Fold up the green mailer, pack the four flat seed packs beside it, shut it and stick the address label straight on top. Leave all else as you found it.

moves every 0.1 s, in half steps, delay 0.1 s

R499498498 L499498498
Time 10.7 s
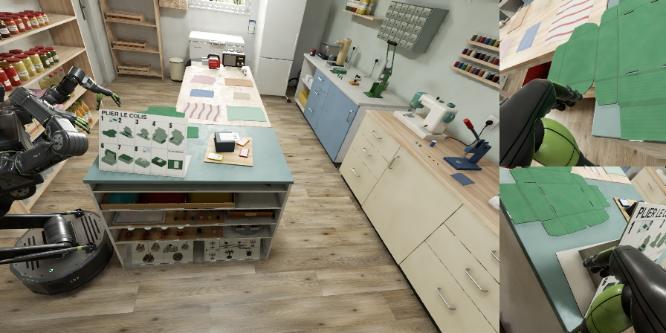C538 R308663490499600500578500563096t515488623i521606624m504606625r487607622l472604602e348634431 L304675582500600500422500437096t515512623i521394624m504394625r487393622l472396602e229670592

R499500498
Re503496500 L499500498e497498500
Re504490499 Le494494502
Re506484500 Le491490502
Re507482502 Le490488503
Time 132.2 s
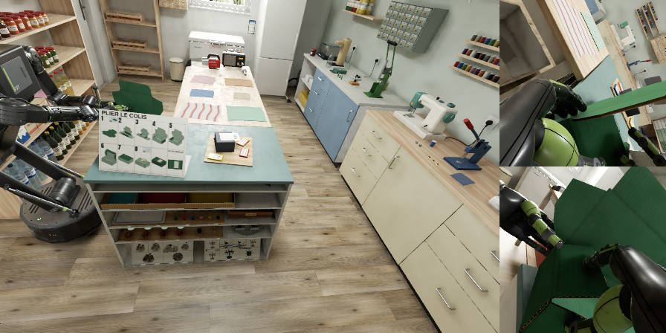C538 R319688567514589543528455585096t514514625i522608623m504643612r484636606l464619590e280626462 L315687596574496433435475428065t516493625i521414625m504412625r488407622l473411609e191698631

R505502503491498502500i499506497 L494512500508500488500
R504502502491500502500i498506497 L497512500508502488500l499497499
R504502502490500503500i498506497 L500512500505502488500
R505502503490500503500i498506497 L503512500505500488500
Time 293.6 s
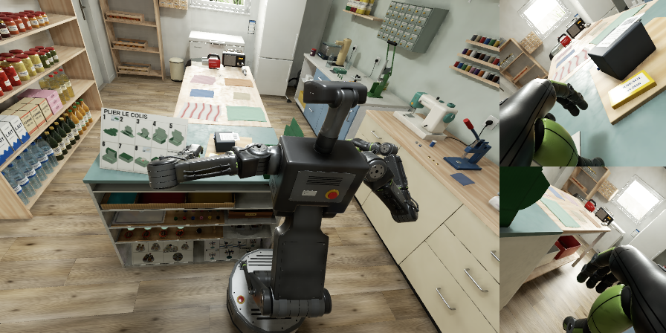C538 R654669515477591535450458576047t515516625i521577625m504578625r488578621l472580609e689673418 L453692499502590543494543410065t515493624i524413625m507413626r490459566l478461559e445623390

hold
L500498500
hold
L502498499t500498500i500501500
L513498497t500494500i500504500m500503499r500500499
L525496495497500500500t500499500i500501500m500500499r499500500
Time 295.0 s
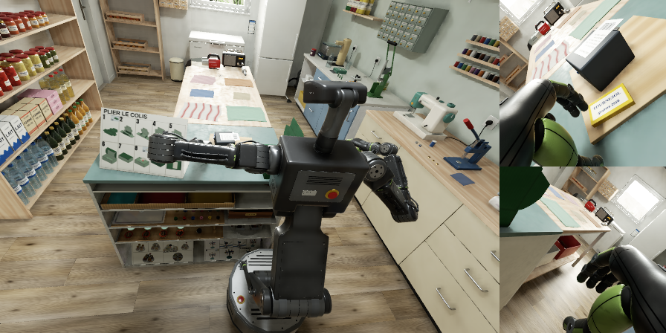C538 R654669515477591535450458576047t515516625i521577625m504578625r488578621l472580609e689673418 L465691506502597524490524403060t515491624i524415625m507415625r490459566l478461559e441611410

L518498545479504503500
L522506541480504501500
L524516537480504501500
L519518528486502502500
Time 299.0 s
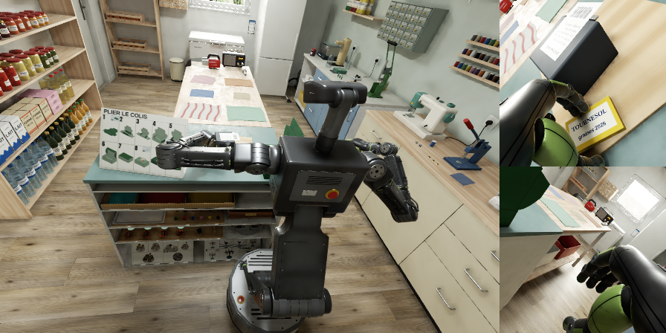C538 R654669515477591535451458576047t515516625i521577625m504578625r488578621l472580609e689673418 L471699517500600503486503401058t515491624i524417625m507417626r490459566l478461559e440631423

L501496507m500499499
L501496510m500497499
L501498507m500497500
hold
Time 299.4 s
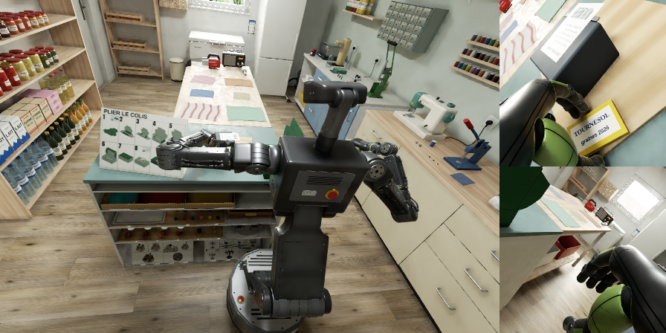C538 R654669515477591535450458576047t515516625i521577625m504578625r488578621l472580609e689673418 L471699518500600503486503401058t515491624i523416625m506418625r490459566l478461559e440633424

Lm500497500
hold
hold
L503500500m500498500
L503504500
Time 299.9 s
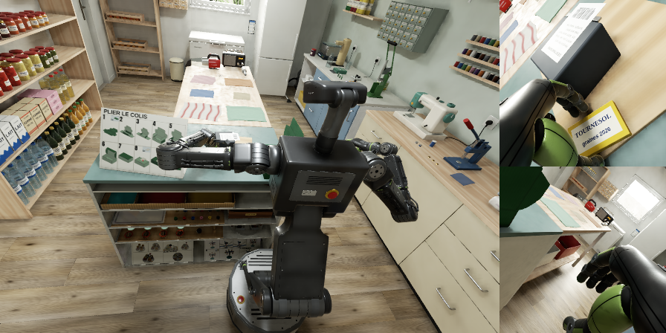C538 R654669515477591535450458576047t515516625i521577625m504578625r488578621l472580609e689673418 L471699518500600503486503401059t515491624i523416625m506416625r490459566l478461559e440633424

L503506500
L503508500
L501508502
L501508502m501500500
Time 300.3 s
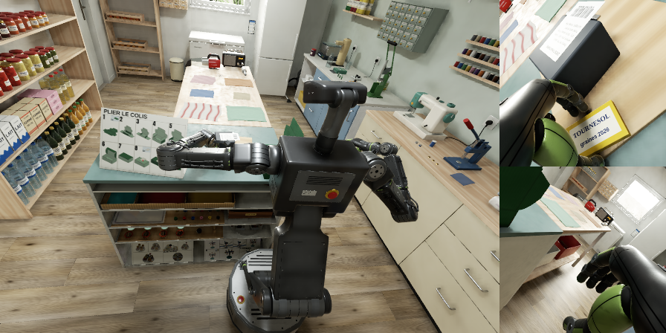C538 R654669515477591535450458576047t515516625i521577625m504578625r488578621l472580609e689673418 L471701519500600503487503401060t515491624i523416625m506414625r490459566l478461559e441634425

L503506500
hold
hold
Lt500495500i500505500m501504500
Lt500494500m501510500
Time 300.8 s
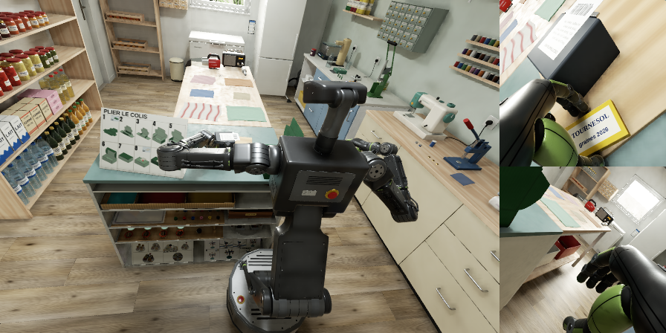C538 R654669515477591535450458576047t515516625i521577625m504578625r488578621l472580609e689673418 L471701519500600503487503401060t515490624i523416625m506414625r490459566l478461559e441635425

Li500505500
Lt500496500i500505500m500505500
Lt500498500i500500501m500499500
Lt501493499i500501500m500501499r500500498l501499499
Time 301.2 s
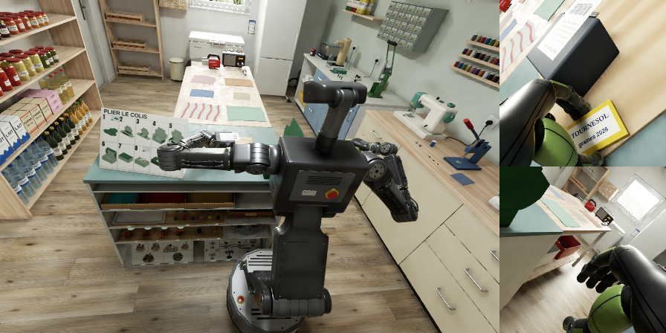C538 R654669515477591535451458576047t515516625i521577625m504578625r488578621l472580609e689673418 L471701519500600503487503401050t515486624i523422625m506421625r490459566l478461559e441635425

Lt501489499i500503500m500504499r500500497l501499497
Lt501490499
Lt501489499i500505499m501505499r500500497l500500497
Lr499500497
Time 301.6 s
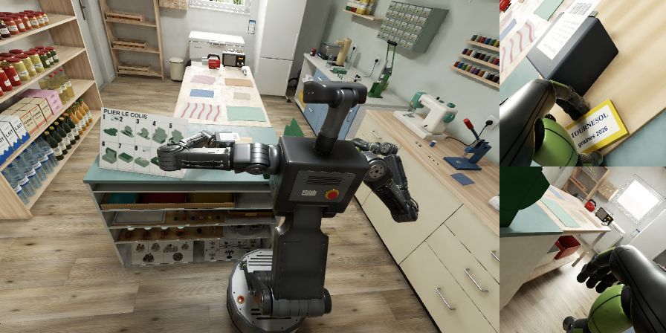C538 R654669515477591535450458576047t515516625i521577625m504578625r488578621l472580609e689673418 L471702519500600503486503401048t515485624i524422625m506422625r491459563l479460556e441635425

Ll500500498
L502496499r500500497l500499498
L500486497
L499472493r500499497l500499498
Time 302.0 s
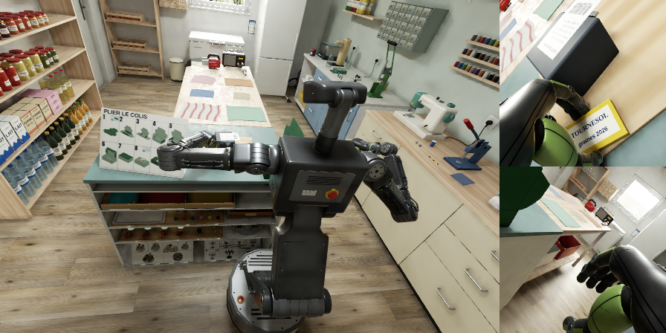C538 R654669515477591535450458576047t515516625i521577625m504578625r488578621l472580609e689673418 L471701518500600503487503401048t515485624i524422625m506422625r490460559l479460553e441634425

L504458489500506500500
L511452482500512500500
L524454479500518500500r500499498l500499498
L540462479500522500500
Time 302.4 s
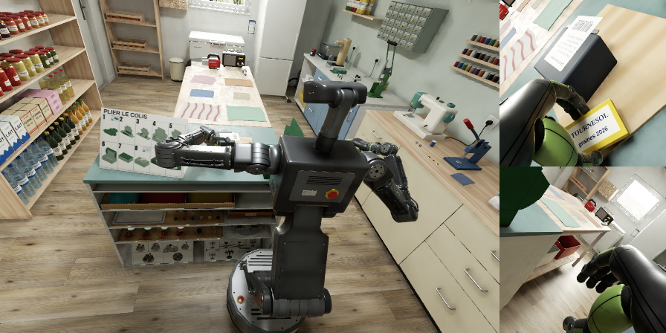C538 R654669515477591535451458576047t515516625i521577625m504578625r488578621l472580609e689673418 L473692516500600503480503402048t515485624i524422625m507422625r490459557l478459552e440629423

L553470479500524500500
L560474481500526500500
L561476482500526500500
L561478485500526500500
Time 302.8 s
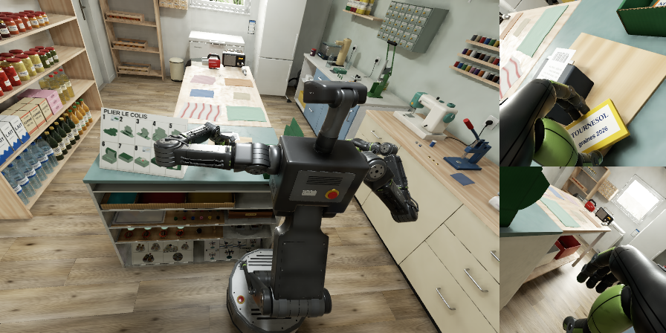C538 R654669515477591535451458576047t515516625i521577625m504578625r488578621l472580609e689673418 L486686511500600503460503408048t515485624i524422625m507422625r490458556l478458551e440627422

L556482486500526500500
L551484488499526498500
L548484491499526498500
L544486494500526500500
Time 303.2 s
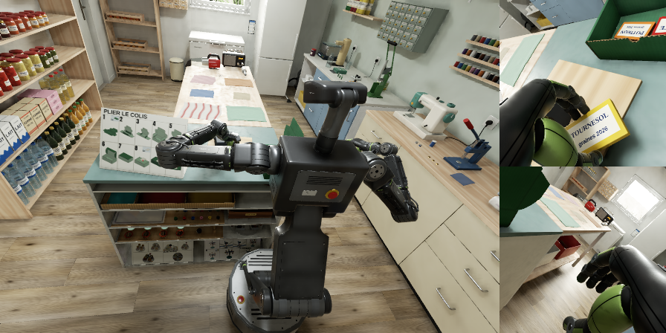C538 R654669515477591535450458576047t515516625i521577625m504578625r488578621l472580609e689673418 L498682508501600503443503418048t515485624i524422625m507422625r490458556l478458551e440632426

L546488495500526500500
L547490494500526500500e508524530
L546490495500526500500
L544490496499526498500
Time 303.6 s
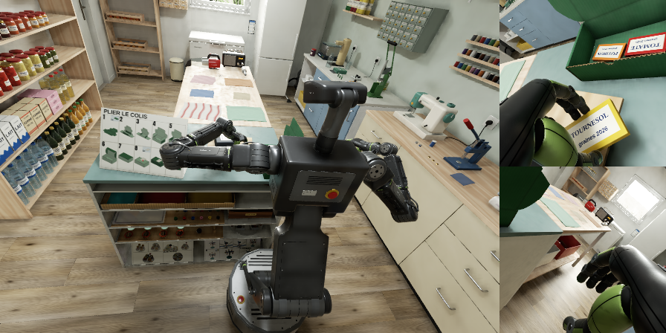C538 R654669515477591535451458576047t515516625i521577625m504578625r488578621l472580609e689673418 L508680507501600502427503431048t515485624i524422625m507422625r490458556l478458551e442638433

L546492498499526498500
L550492500500526500500
L551494501500526500500
L551496498500526500500
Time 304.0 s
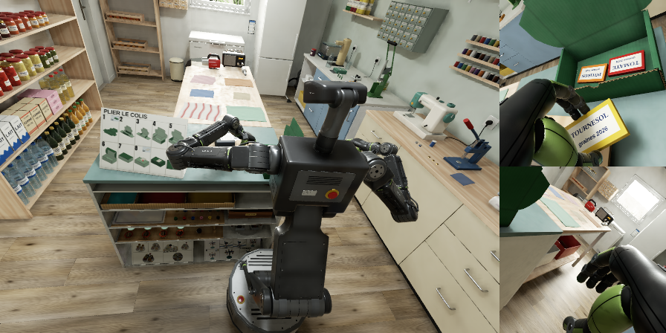C538 R654669515477591535451458576047t515516625i521577625m504578625r488578621l472580609e689673418 L519679508502600502415502447048t515485624i524422625m507422625r490458556l478458551e446645442

L554496499500522500500
L560496499502518499500
L565498499502518499500
L567496498500516500500
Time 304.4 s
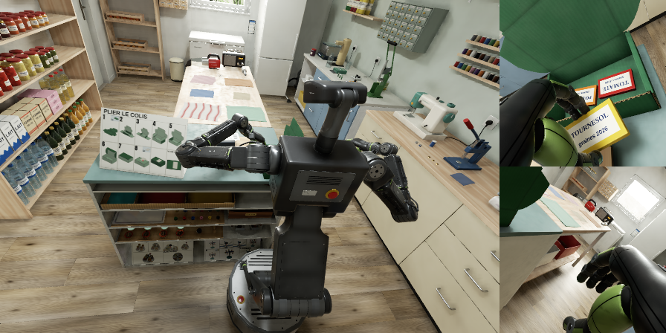C538 R654669515477591535451458576047t515516625i521577625m504578625r488578621l472580609e689673418 L532678508502600502408503461048t515485624i524422625m507422625r490458556l478458551e453652453

L568496500500516500500
L567498501502516499500
L561498501502516499500
L555498500500516500500
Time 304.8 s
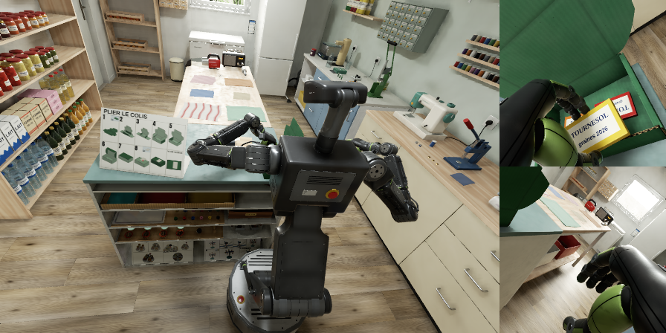C538 R655669515477591535451458576047t515516625i521577625m504578625r488578621l472580609e689673418 L545678508503600501404503472048t515485624i524422625m507422625r490458556l478458551e460655462

L544506499500514500500
L536518499500512500500
L530538498502508499500
L526556499502506499500
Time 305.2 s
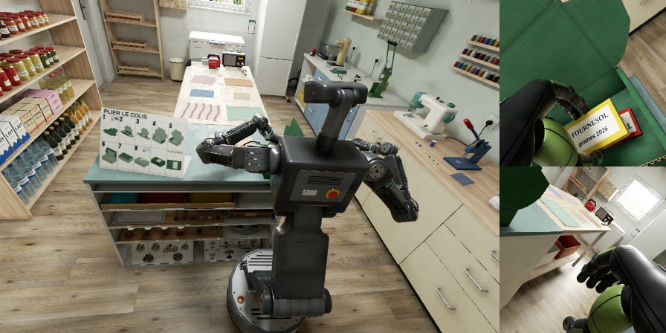C538 R655669515477591535451458576047t515516625i521577625m504578625r488578621l472580609e689673418 L555681509502600501402502482048t515485624i524422625m507422625r490458556l478458551e468658470

L517562499502506499500
L512560498
L507548499t502489499m499504500r499499500
L504534499500500500500
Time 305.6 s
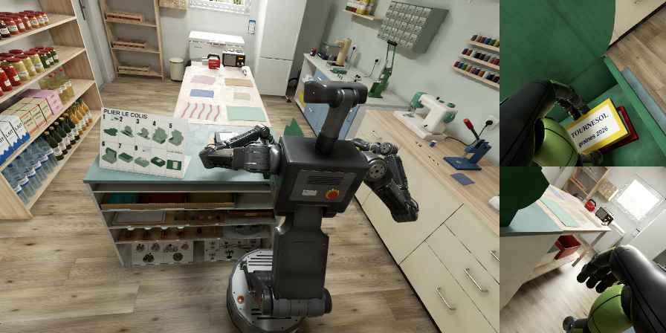C538 R655669515477591535451458576047t515516625i521577625m504578625r488578621l472580609e689673418 L559695509503600501401503485048t515485624i524422625m507422625r490458556l478458551e472664468

L502516499
hold
L497498497
hold
hold
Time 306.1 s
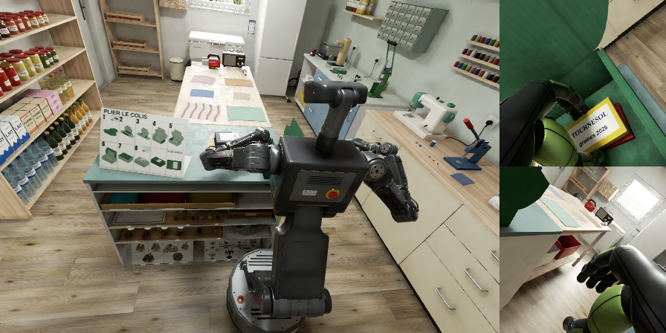C538 R655669515477591535451458576047t515516625i521577625m504578625r488578621l472580609e689673418 L559699509503600501401503485048t516484624i524422625m506422625r489457556l478458550e473666467

hold
Lt500490499i499506500m500505499
L497498497
hold
L497498497
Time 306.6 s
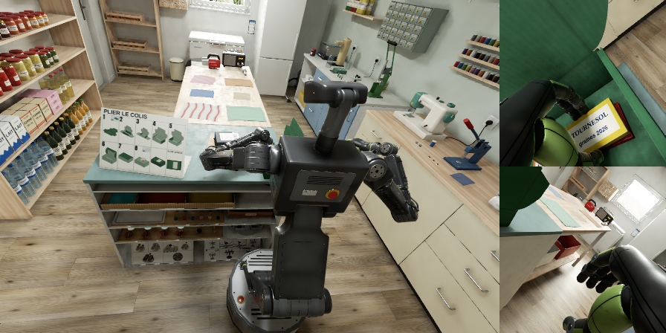C538 R655669515477591535451458576047t515516625i521577625m504578625r488578621l472580609e689673418 L559699509503600501401503485047t516484624i523422625m506422625r489457556l478458550e473666467

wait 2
L497502497
L497506497
L497508497
L497508497t499490498i500505499
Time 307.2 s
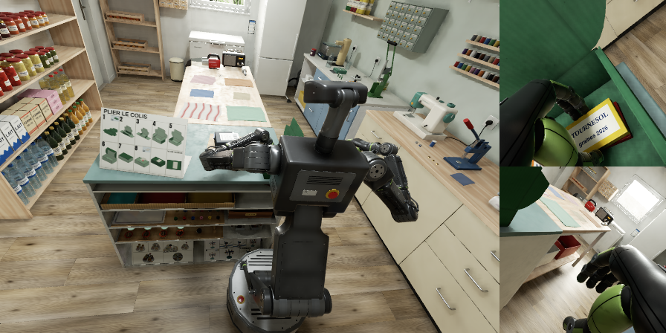C538 R655669515477591535451458576047t515516625i521577625m504578625r488578621l472580609e689673418 L559700508503600501401503485047t516485624i523422625m506422625r489457556l478458550e472667467

L497506497
hold
hold
Lt500493500i500504500m500503500
Lt500498500i500501500m500501500
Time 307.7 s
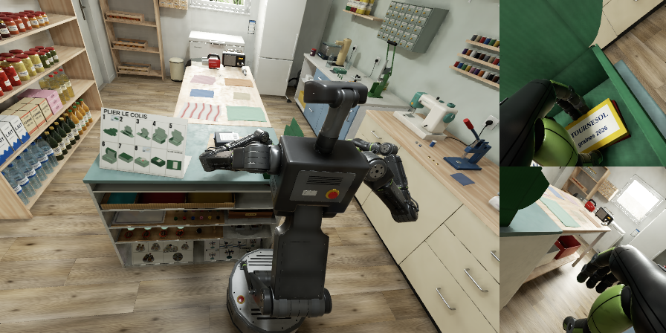C538 R655669515477591535451458576047t515516625i521577625m504578625r488578621l472580609e689673418 L559701508503600501401503485049t515486624i524421625m506421625r489457556l478458550e472667466

Lt500501500i500499500m500499500
Lt500503500i500497500m500497500
Lt500505500i500495500m500495500
Lt500508500i500493500m500491500r500500503l500502504
Lt500505500m500491500r500501504l500501503
Lm500496500r500502507l501502505
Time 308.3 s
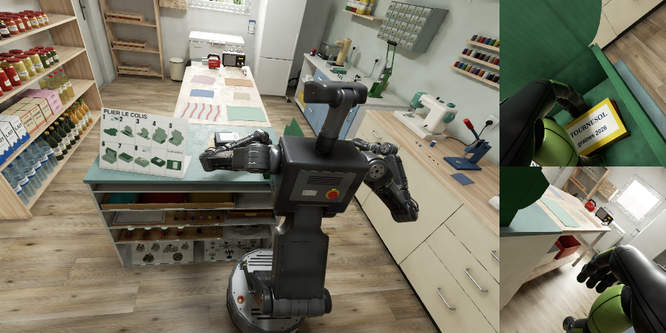C538 R655669515477591535451458576047t515516625i521577625m504578625r488578621l472580609e689674418 L559701508503600501401503485064t515493624i524414625m506413625r490458559l478460553e472667466

Lr500501504l501501502
Lm500501500r500499503l500500502
Lr500500502l500500502
hold
hold
